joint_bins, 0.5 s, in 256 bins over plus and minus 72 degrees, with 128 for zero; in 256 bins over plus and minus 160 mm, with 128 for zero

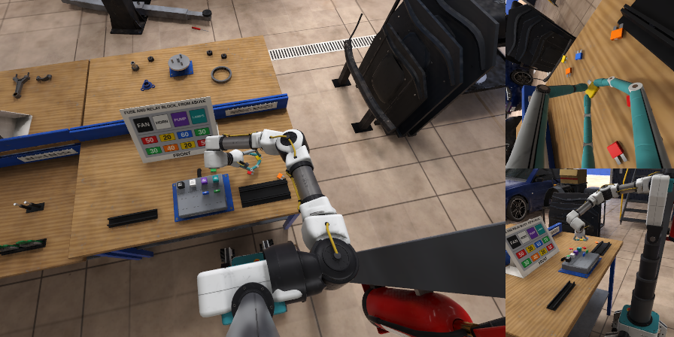R joints 78 7 -112 70 -126 103 141, 569 -138 54, 25 -72 -65, -21 62 -76, 20, tips 0 -11 196, 19 5 198, -18 4 198. Torso joints 493. Base. Camera 37 -15 1135, 40 -7 -91, -18 -98 0

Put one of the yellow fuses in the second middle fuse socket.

131 129 128 132 130 129 123 8 128 128 128 128 128 128 128 128 128 128 128 128 128
